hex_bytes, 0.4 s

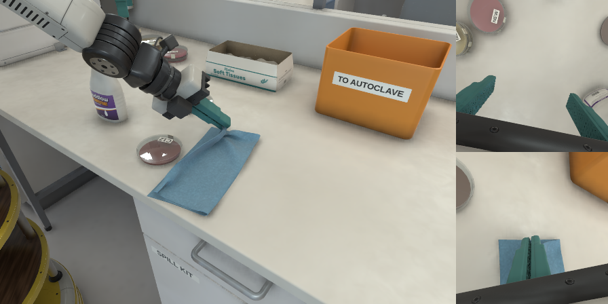R -13 352 566, 65 71 27, 76 -61 -23, 2. L -265 188 865, 0 100 0, 17 0 -99, 110. Camera 1286, 0 61 79, 100 1 0

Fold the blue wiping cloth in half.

800800800800800800C35800800800800800800000
